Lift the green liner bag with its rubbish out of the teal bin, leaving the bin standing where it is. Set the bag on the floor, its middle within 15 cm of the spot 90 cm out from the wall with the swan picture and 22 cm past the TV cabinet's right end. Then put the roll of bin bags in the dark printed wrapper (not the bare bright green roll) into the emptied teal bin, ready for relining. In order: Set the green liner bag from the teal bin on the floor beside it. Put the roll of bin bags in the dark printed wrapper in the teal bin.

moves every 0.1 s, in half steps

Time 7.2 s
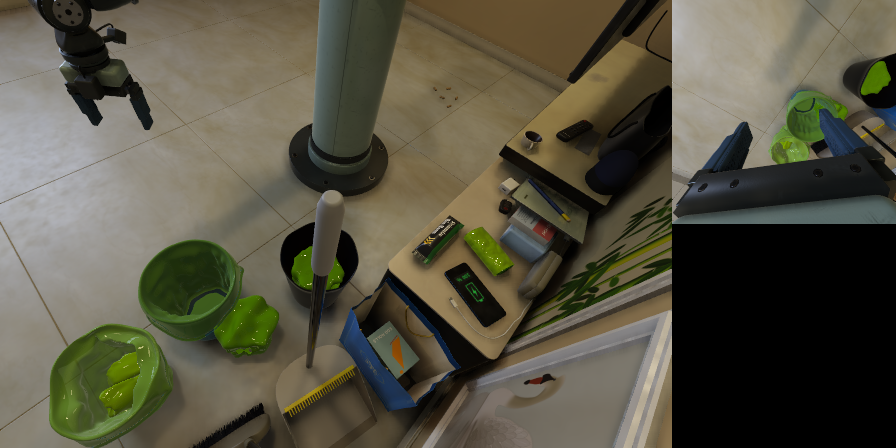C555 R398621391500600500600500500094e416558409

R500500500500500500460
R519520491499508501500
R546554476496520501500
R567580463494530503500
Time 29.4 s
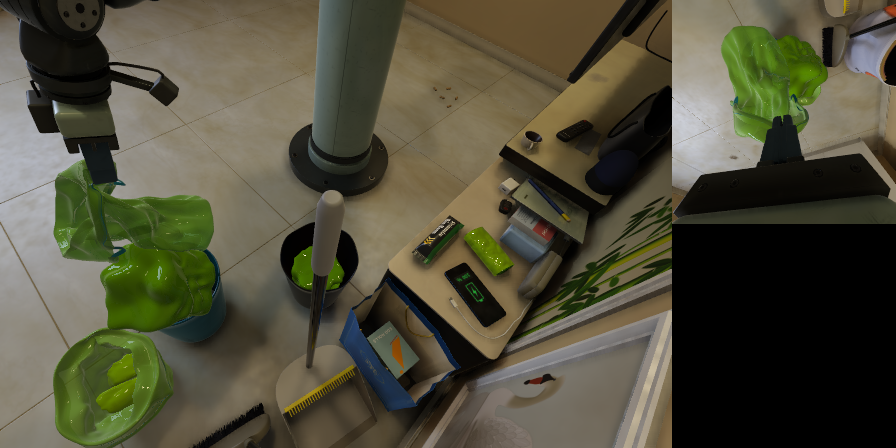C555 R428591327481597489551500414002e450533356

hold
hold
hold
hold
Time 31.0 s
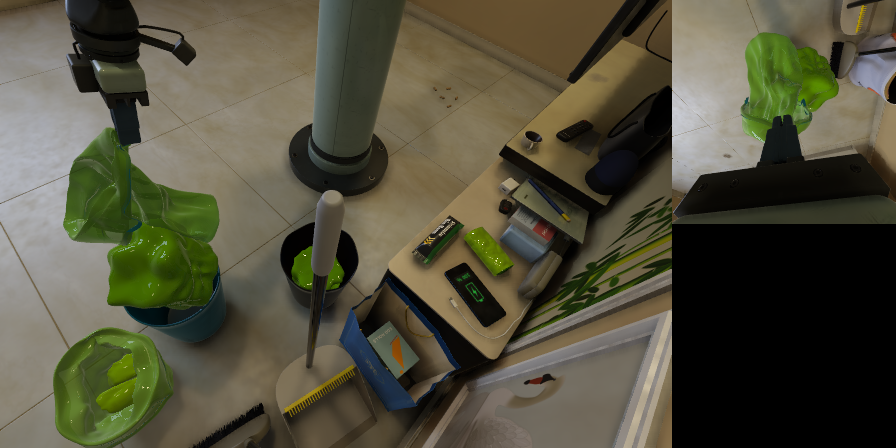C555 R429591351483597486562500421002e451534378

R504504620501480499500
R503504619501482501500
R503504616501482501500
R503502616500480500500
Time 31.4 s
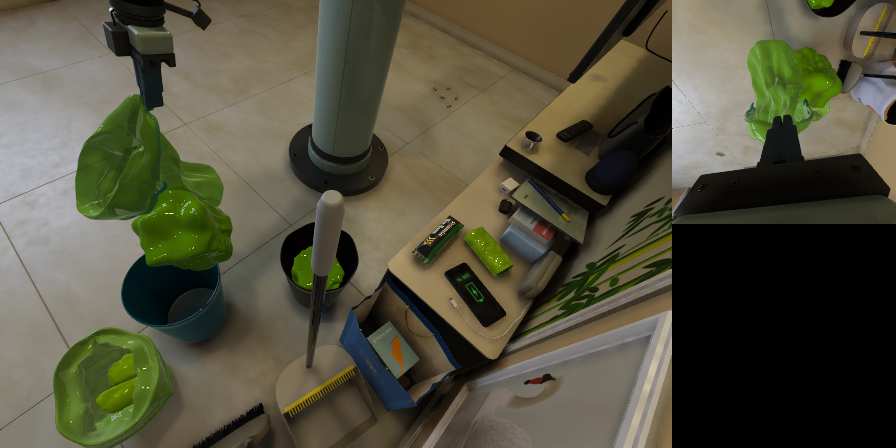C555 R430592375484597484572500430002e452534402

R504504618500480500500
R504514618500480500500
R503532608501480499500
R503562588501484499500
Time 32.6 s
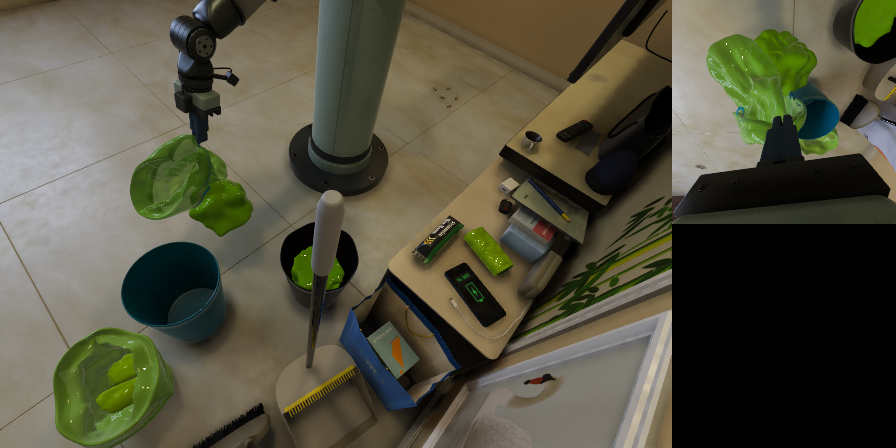C555 R431643404487597482582501443002e453574432

R501616501
R501614501
R500606500
R500600500
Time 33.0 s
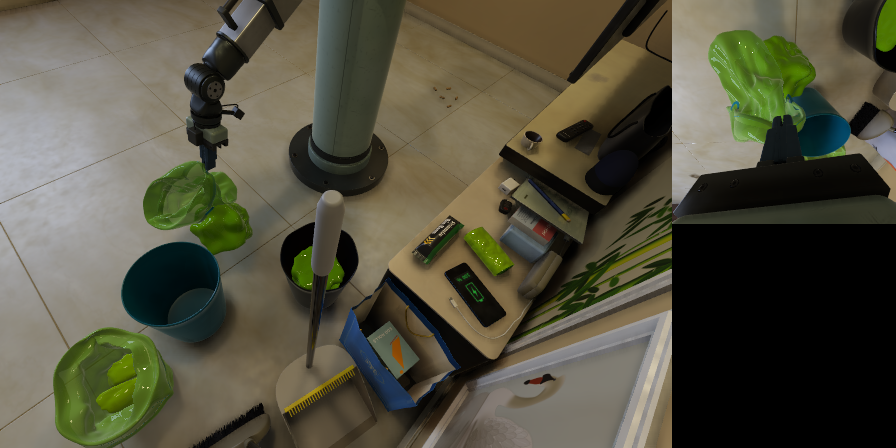C555 R431666404487597482582501443002e452595431

R500588500
R503586503
R504586504
R505584509503500497500
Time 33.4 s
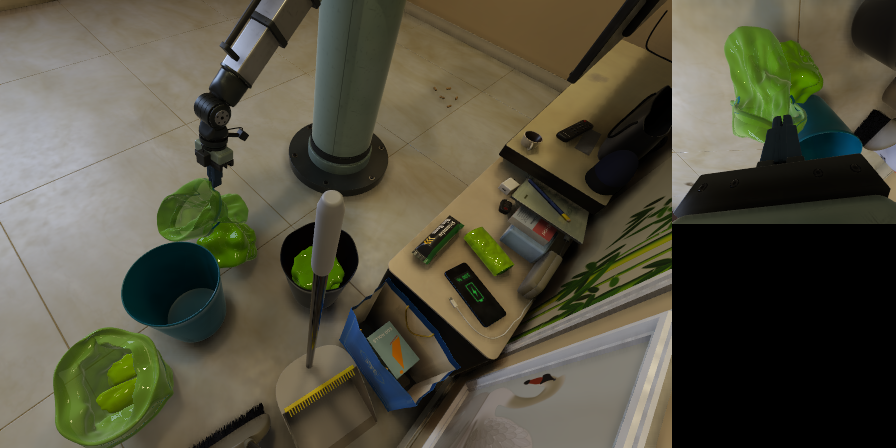C555 R431684405487598482582501443002e452611431

R508584512506500494500
R512586519512500492500
R515582522513498490500
R516582526514498489500
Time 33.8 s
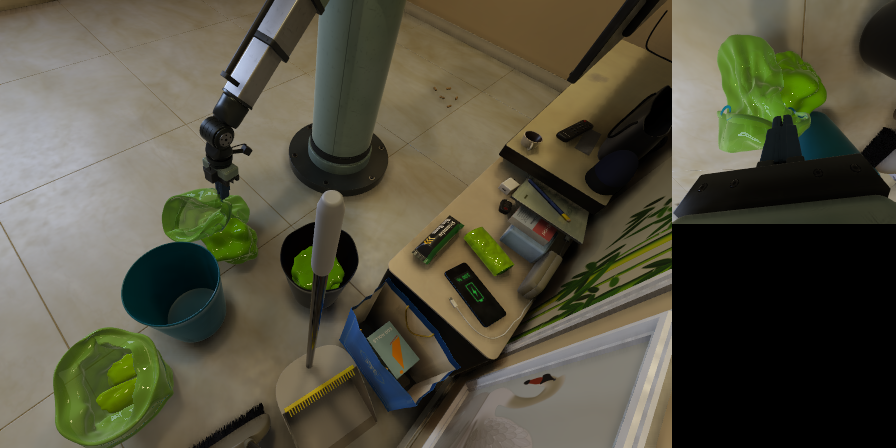C555 R434701409493599489582500443002e451627430

R518582527514500489500
R518582527516500490500
R518576524516500490500
R511546514510500493500
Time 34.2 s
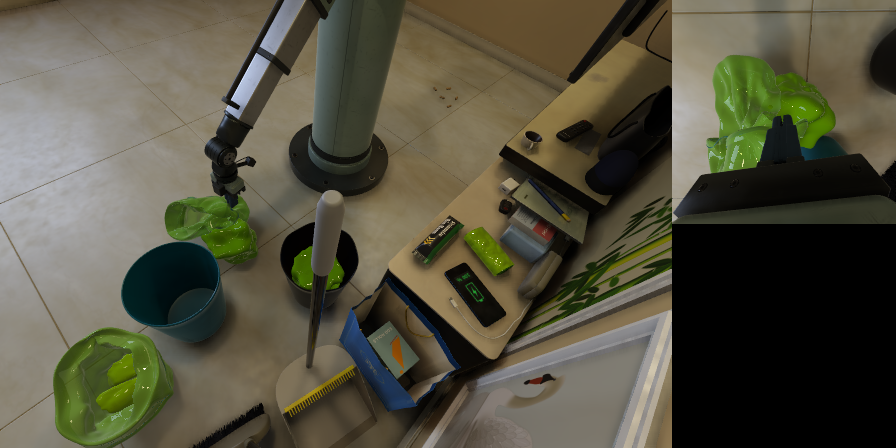C555 R437716414499600499582500443002e449641429

R506518506
R501502501
hold
hold
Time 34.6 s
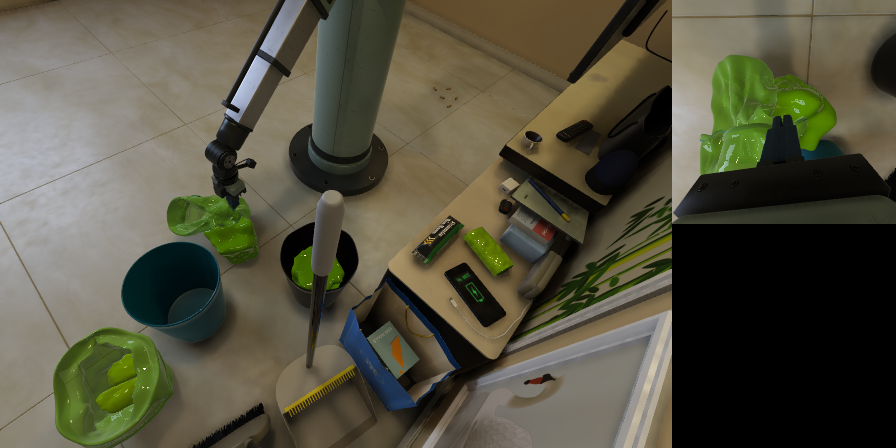C555 R438718414500600500582500443002e449644428

hold
hold
hold
hold
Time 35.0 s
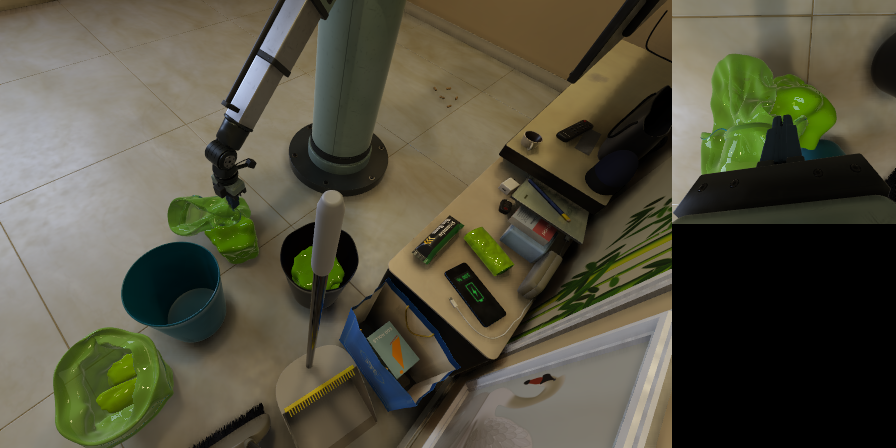C555 R438718414500600500582500443002e449644428

hold
hold
hold
hold
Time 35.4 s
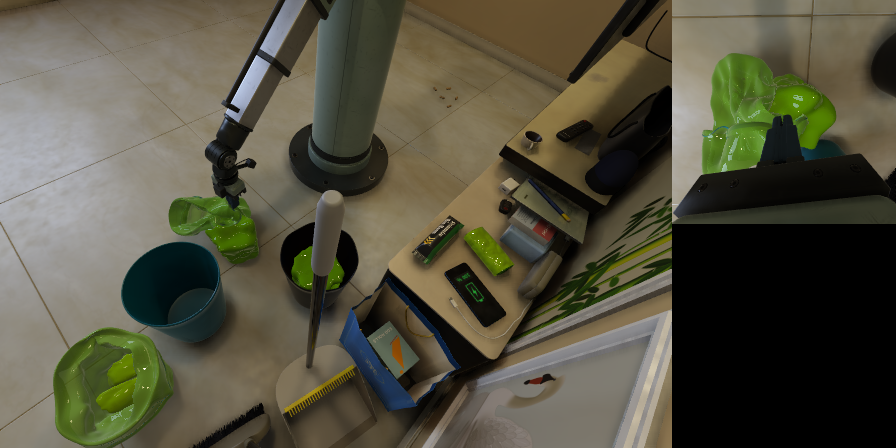C555 R438718414500600500582500443002e449644428

hold
hold
hold
hold
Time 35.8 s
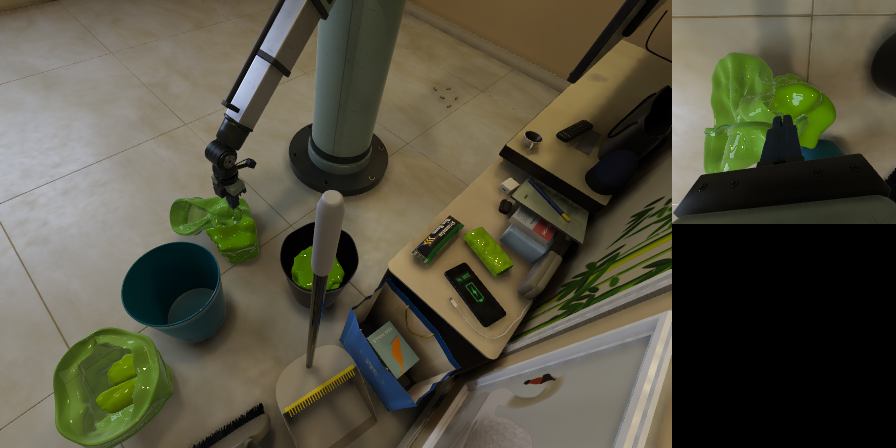C555 R438718414500600500582500443002e449644428

hold
hold
hold
hold
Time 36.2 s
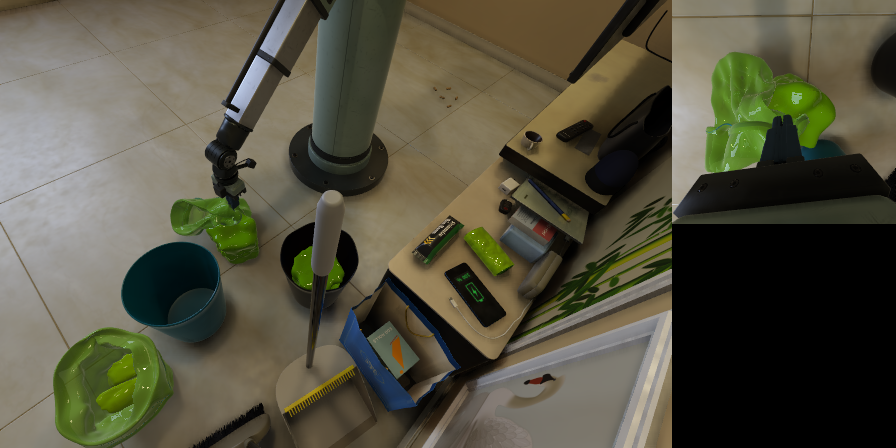C555 R438718414500600500582500443002e449644428

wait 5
R500500500500500500538
hold
hold
hold
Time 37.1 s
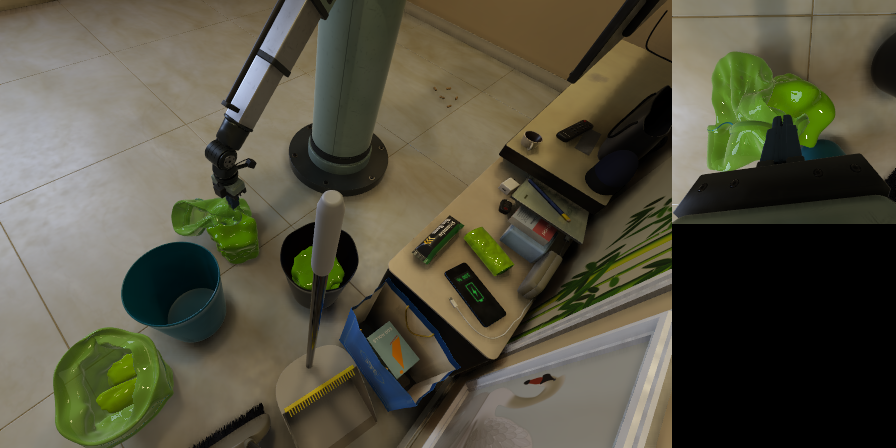C555 R438718414500600500582500443007e449644428

hold
hold
hold
hold
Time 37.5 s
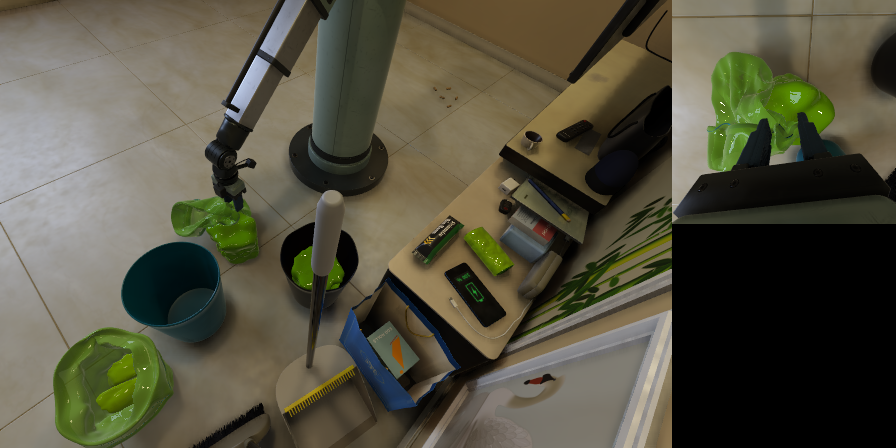C555 R438718414500600500582500443040e449644428

hold
hold
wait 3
R499454490501496501504
R499408479501494501500
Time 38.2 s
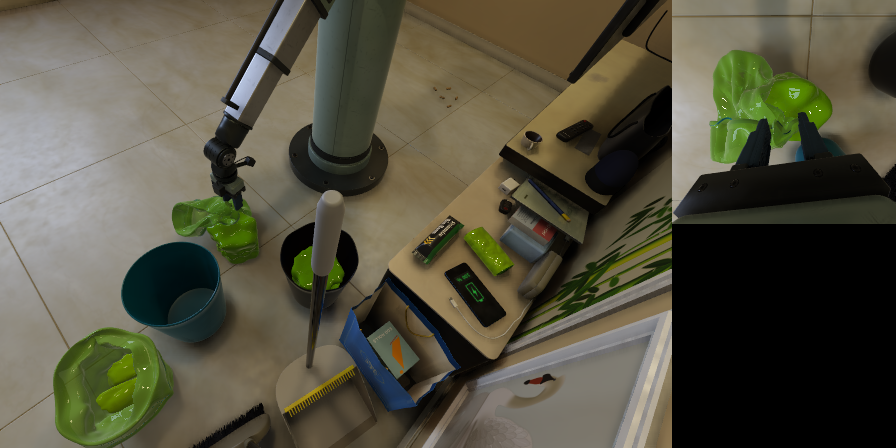C555 R437715414500600501583500444040e449641427

R501384472500492503500
R499390465501492504500
R500402445503492503500
R502418424503492503500
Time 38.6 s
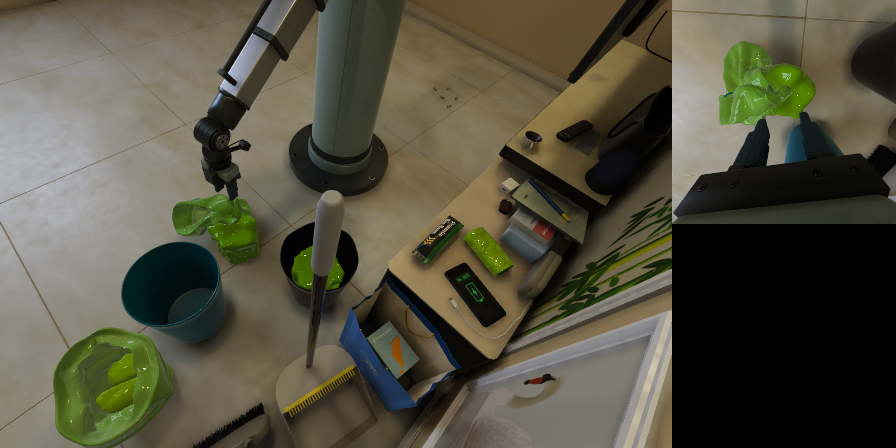C555 R437691404498600502586503449044e451621421

R504448402500490503500
R504472388500490503500
R504492380503492503500
R506496378503492503500
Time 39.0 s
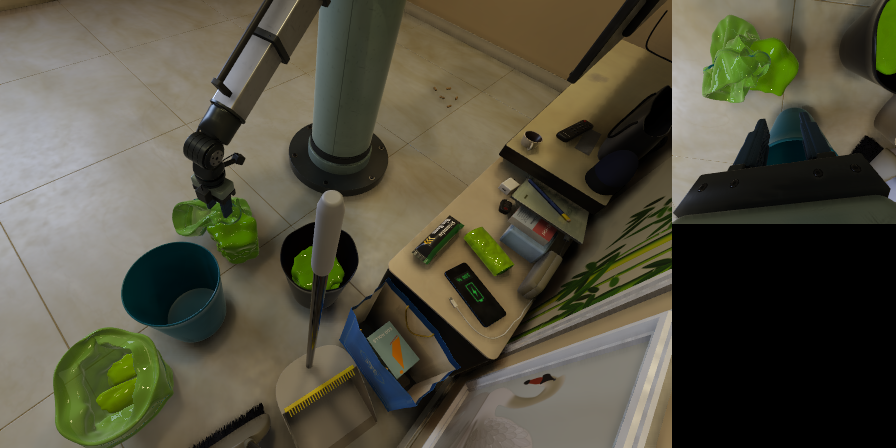C555 R438685385495600503589505454044e452615401

R504498380500492503500
R504500380500492503500
R506506384500492503500
R506512381500492503500
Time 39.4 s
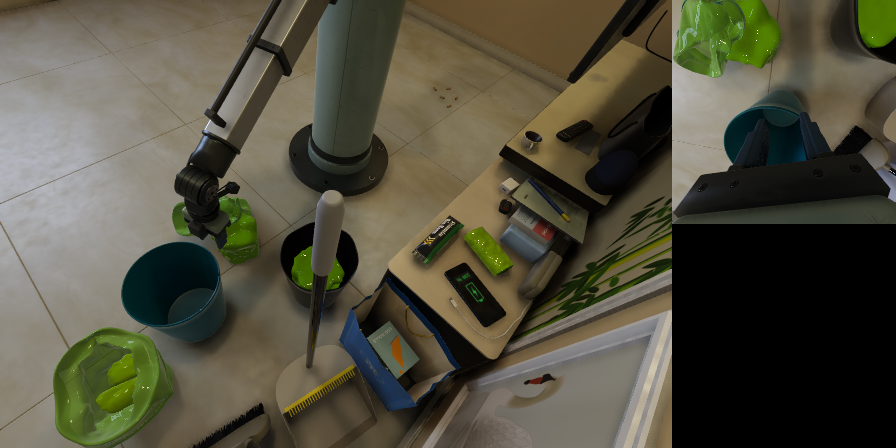C555 R439686357493600503591508460044e453616377

R504520386501492501500
R504528383501492501500
R504532386500492503500
R505534395500492503500
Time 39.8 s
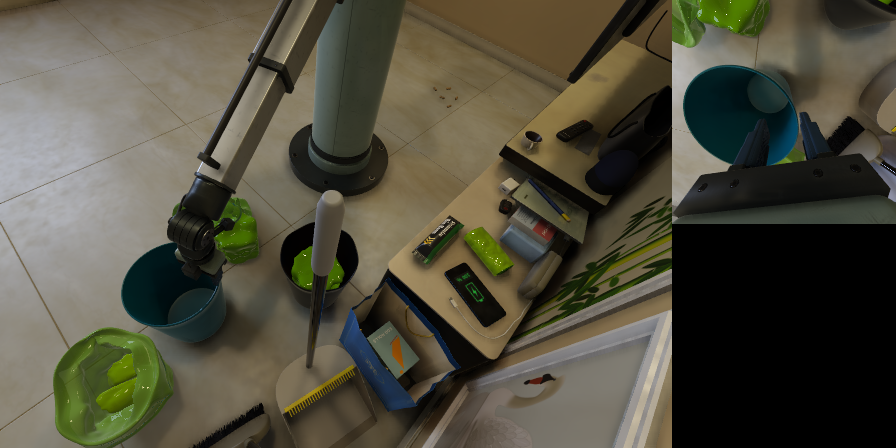C555 R440691334491600504593510465044e454622354

R503524434
R502510473
hold
hold
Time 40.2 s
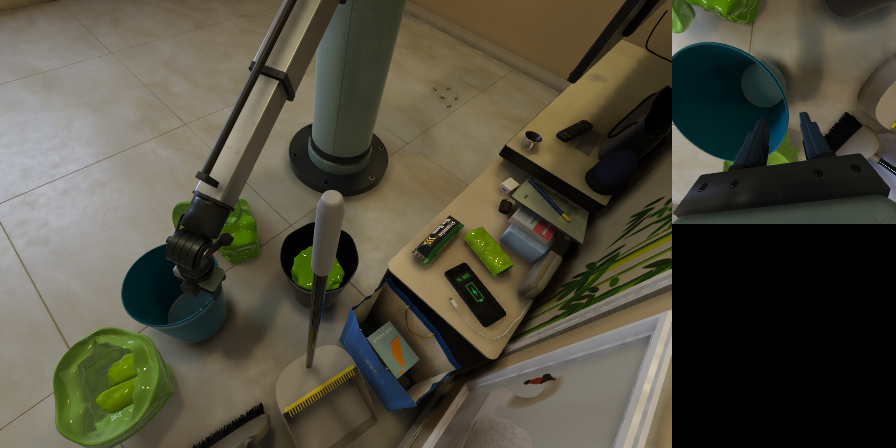C555 R441693328491599504594510467044e455625346

hold
hold
R497542503
R497582506
R496592504
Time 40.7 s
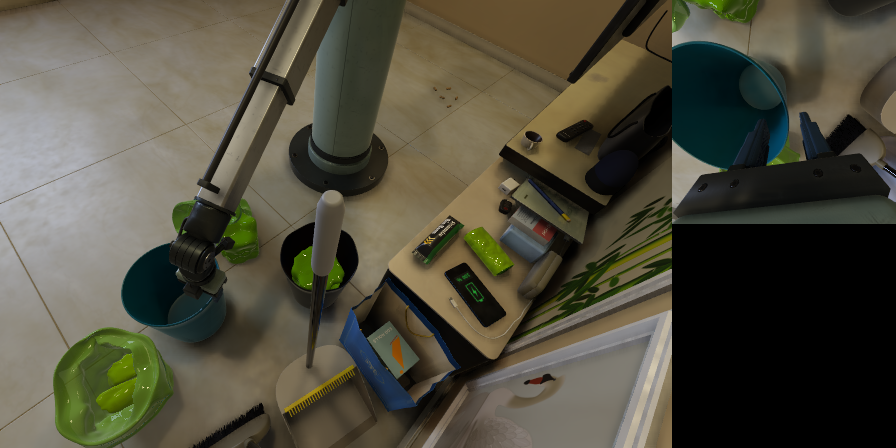C555 R440701328491599504594510467044e454632346

R497572503
R496556501
R494550503
R496530501
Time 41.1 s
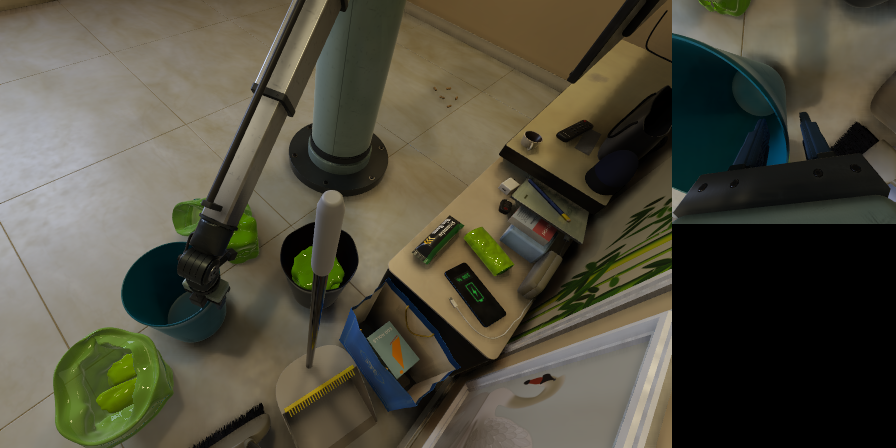C555 R439714329491599504594510467044e453644346

hold
hold
R500500500500500500460
R500500500500500500460
R500500500500500500460
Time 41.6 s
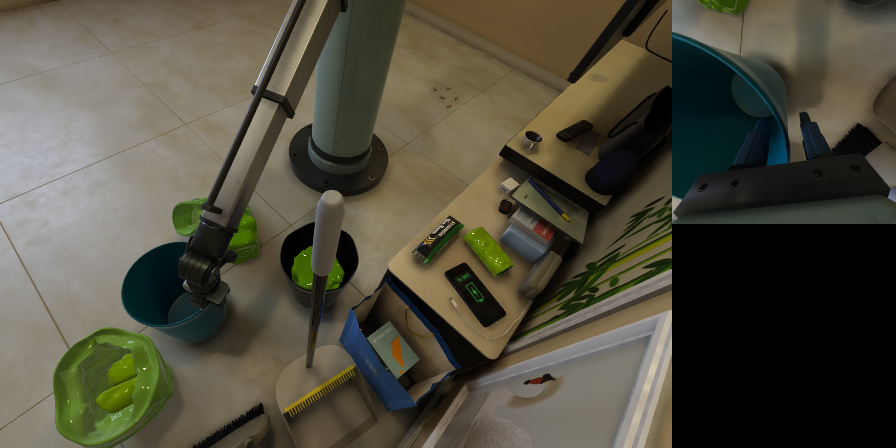C555 R439716329491599504594510467044e453645346

R500500500500500500460
hold
hold
hold
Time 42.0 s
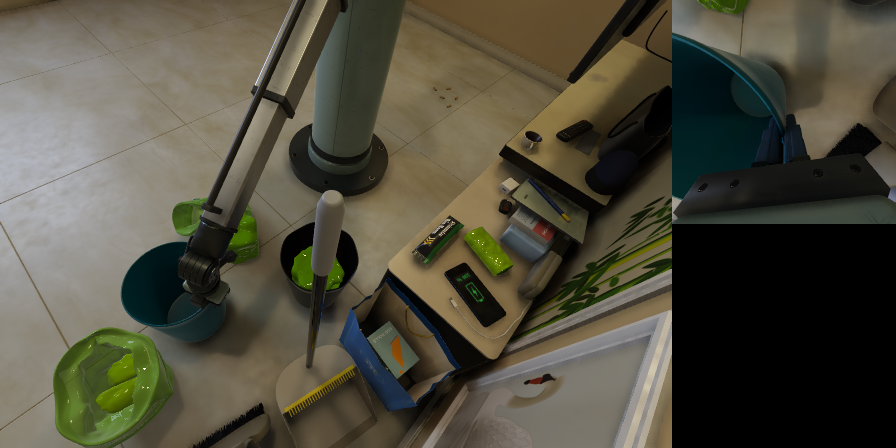C555 R439716329491599504594510467008e453645346

hold
hold
hold
R508496503
R522488506
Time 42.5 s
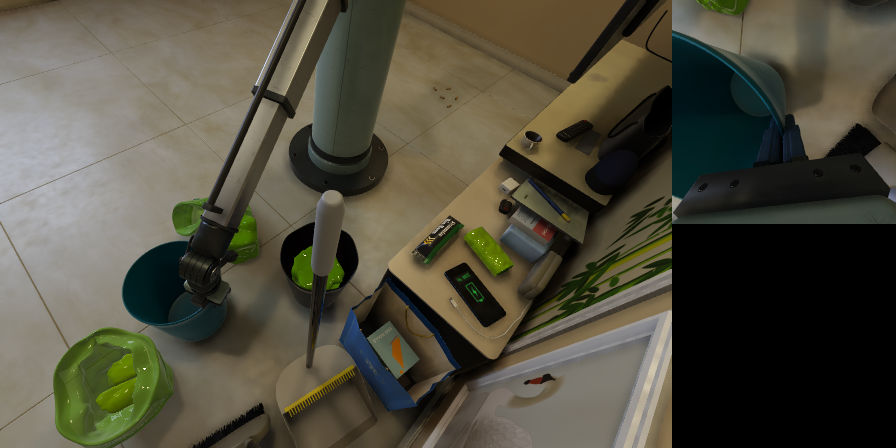C555 R440715329491600504594510467007e453645346

R534486509
R539490509
R537500509
R528508506501500504500
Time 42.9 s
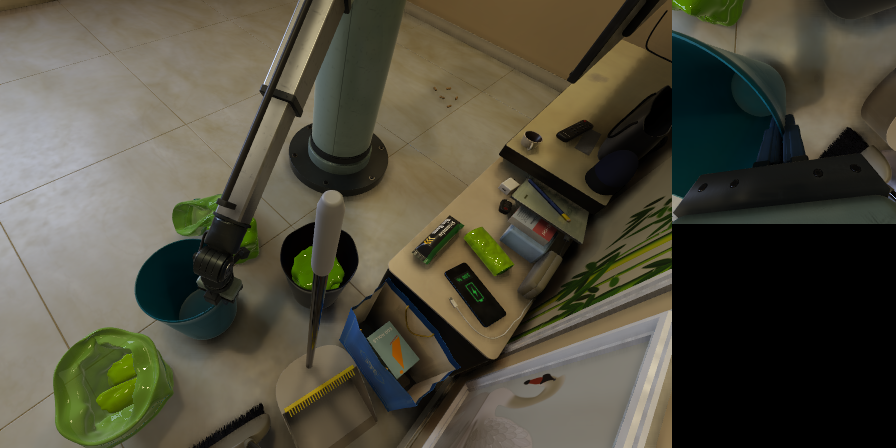C555 R447714331491600503594509466007e460644349

R518512505501500501533
R508506503501500501500
R503502503
hold
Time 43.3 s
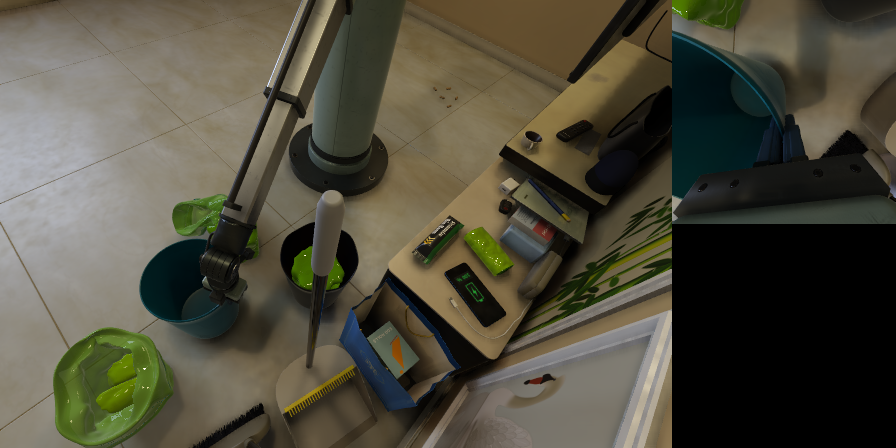C555 R449716332490599504594510467011e463645349

hold
hold
hold
hold
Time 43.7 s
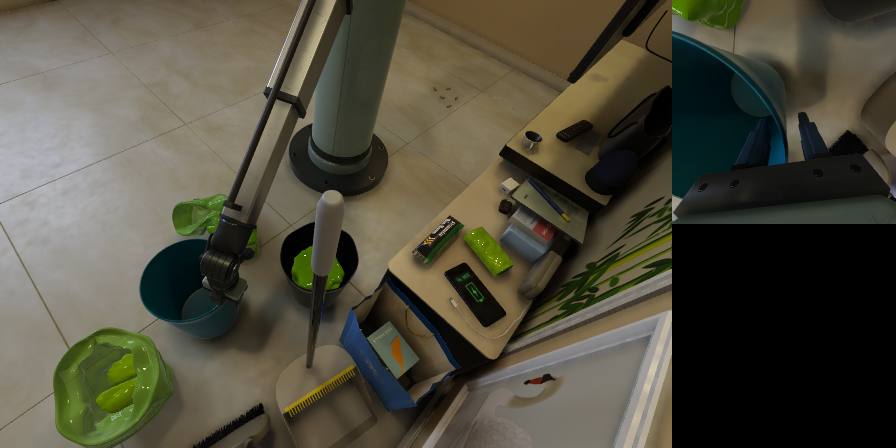C555 R449716332490599504594510466040e463645349

hold
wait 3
R504456499497502500534
R507410499496506501500
R514382500496508501500
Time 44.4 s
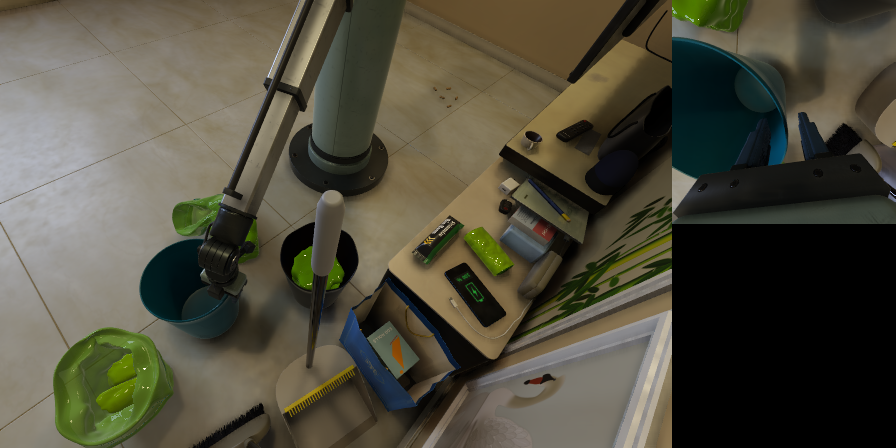C555 R450704331490599502593510464042e464637350

R518388502496508501500
R532392505493508501500
R545400510493510501500
R563408514493510501500
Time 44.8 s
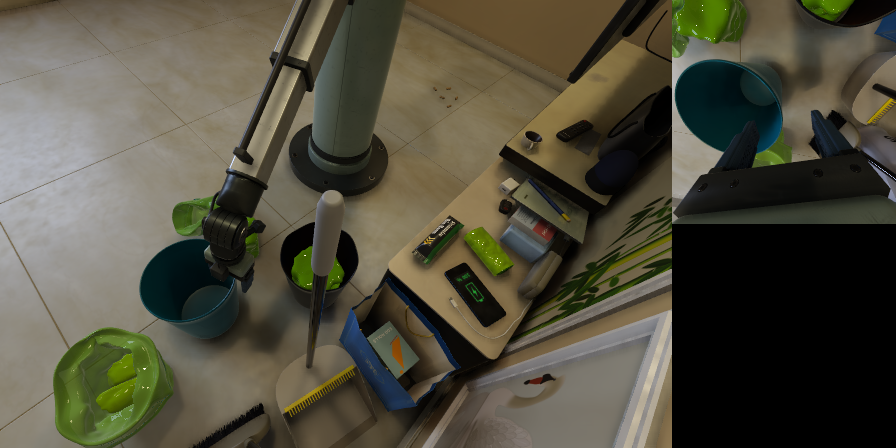C555 R458683333489599499590509458074e470617354

R577422517496508501500
R590434522496508501500
R594446524496508501500
R597454526494508500500
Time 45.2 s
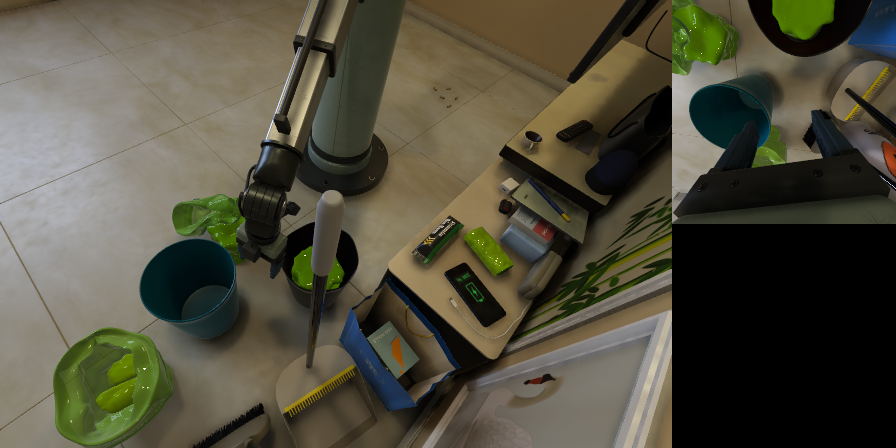C555 R476669337488599496587509452074e487603361

R598456525494508500500
R601460525493506501500
R603464527494506503500
R605468530496508501500
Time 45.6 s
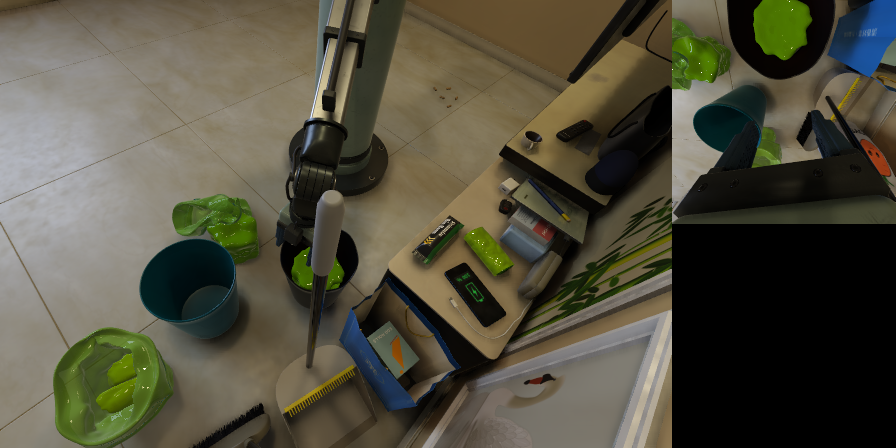C555 R497661343486599492585508448074e506595369

R607470528494508500500
R605478530494508500500
R607482531494508500500
R607488531494508500500
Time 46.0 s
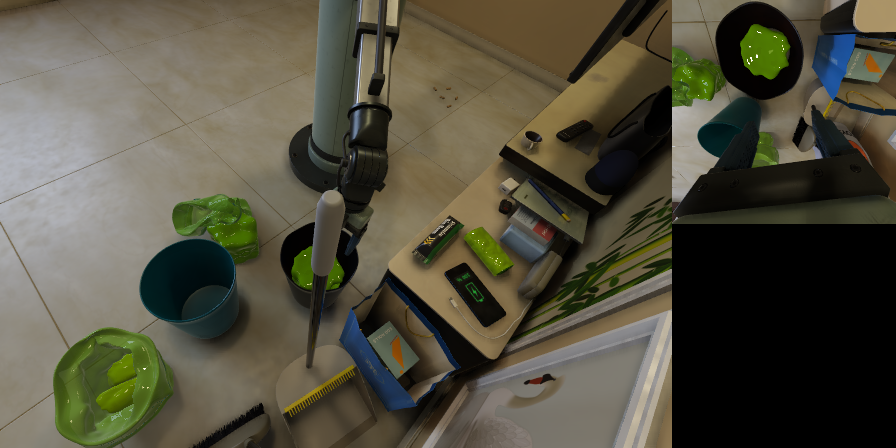C555 R519657349485598489581506442074e526591377

R605490532494506500500
R608492532496508501500
R608492532496508501500
R608492532494508500500
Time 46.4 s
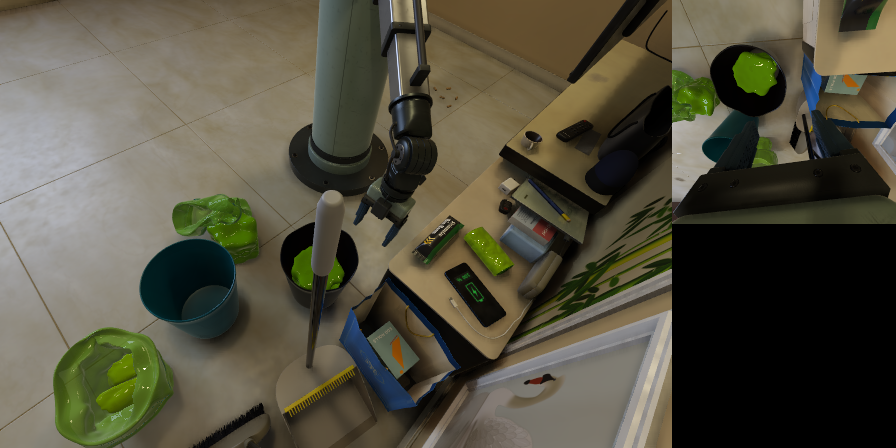C555 R541655355483598487578505438074e546589384

R605492532494506500500
R609492534496506498500
R608494532497508500500
R605494532496508501500
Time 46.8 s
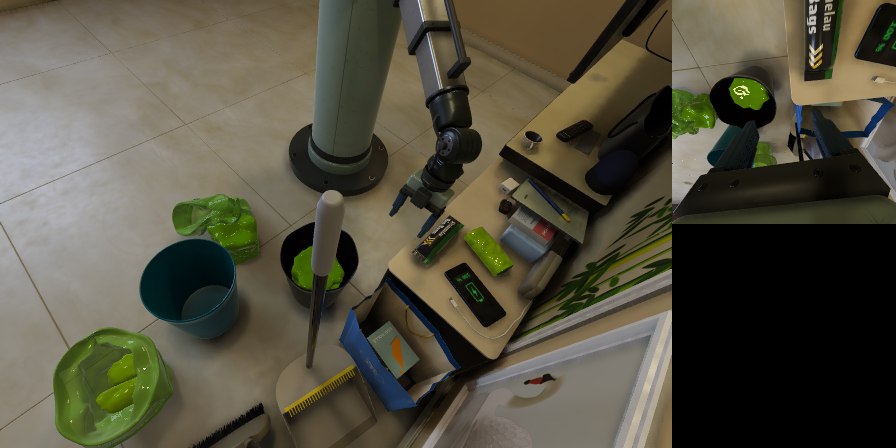C555 R563654362482597484575503433074e565587392

R607496531494508500500
R610506531494508500500
R607520528494508500500
R594546521496506501500
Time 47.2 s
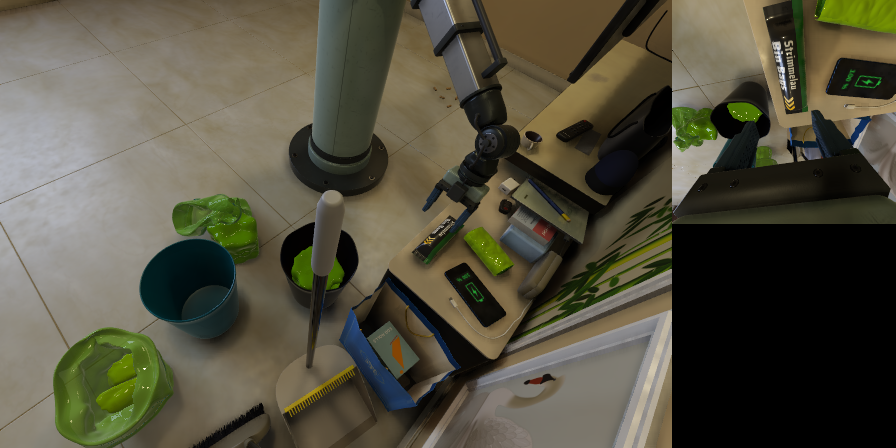C555 R585656368480596481571501429074e585589399

R575562512
R545548504
hold
hold
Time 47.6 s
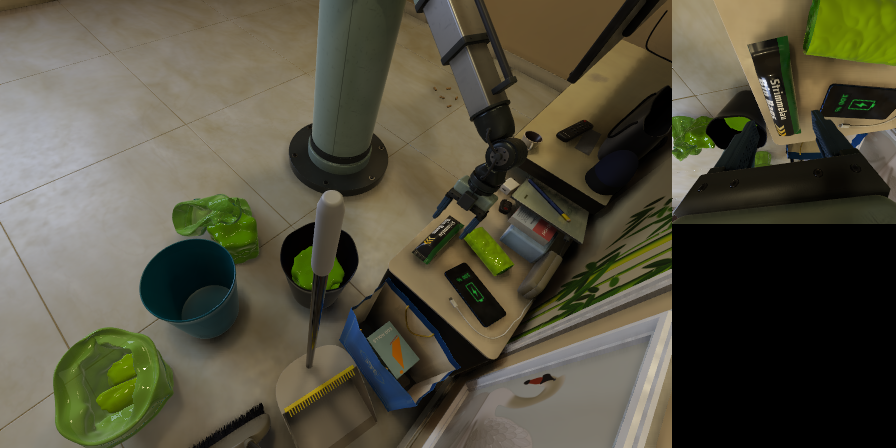C555 R593664369480596481570501429074e595597399

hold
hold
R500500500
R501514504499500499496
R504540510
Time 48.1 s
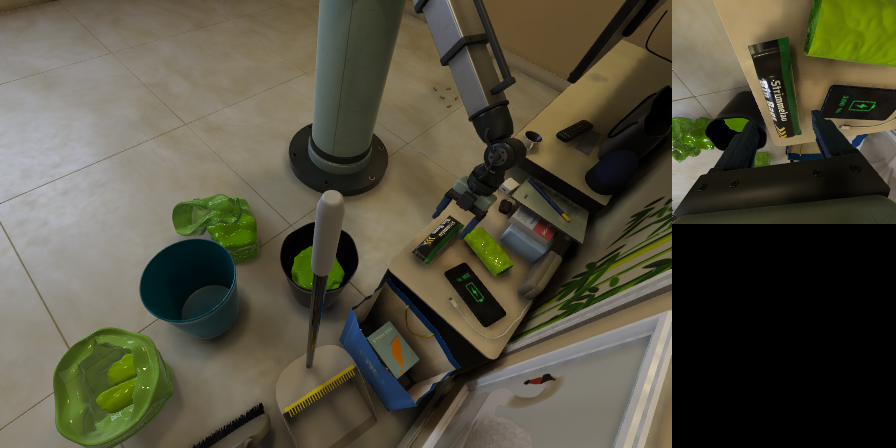C555 R593665369480596481570500429074e595598400

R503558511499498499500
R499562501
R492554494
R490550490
